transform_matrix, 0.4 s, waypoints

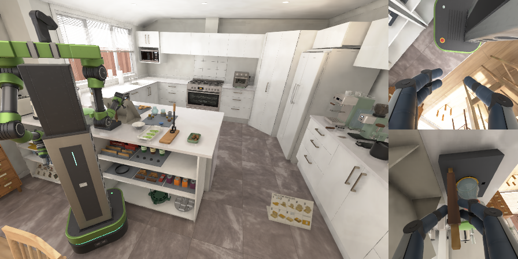R 461 -314 1074, 39 45 -81, -75 66 1, 15, tips 0 -16 145, 12 16 146, -12 16 146. L 36 219 834, 0 0 -100, -100 0 0, 40, tips 0 29 145, 12 -28 146, -12 -28 146. Base. Camera -1361 -291 1675, 79 -43 -44, -46 -89 4
right matrix: -0.537 -0.749 0.388 0.461 -0.601 0.663 0.447 -0.314 -0.592 0.006 -0.806 1.074; gripper: 0.015; thumb: 0.000 -0.016 0.145; index: 0.012 0.016 0.146; middle: -0.012 0.016 0.146
left matrix: 0.003 -1.000 -0.001 0.036 -1.000 -0.003 0.003 0.219 -0.003 0.001 -1.000 0.834; gripper: 0.040; thumb: 0.000 0.029 0.145; index: 0.012 -0.028 0.146; middle: -0.012 -0.028 0.146
base: 0.000 0.000 0.000

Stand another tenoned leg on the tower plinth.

right matrix: -0.538 -0.748 0.389 0.461 -0.601 0.664 0.445 -0.314 -0.591 0.005 -0.807 1.066; gripper: 0.000; thumb: 0.000 -0.003 0.141; index: 0.012 0.005 0.142; middle: -0.012 0.006 0.143
left matrix: 0.002 -1.000 -0.002 0.036 -1.000 -0.003 0.004 0.219 -0.004 0.002 -1.000 0.834; index: 0.012 -0.027 0.147; middle: -0.012 -0.027 0.147
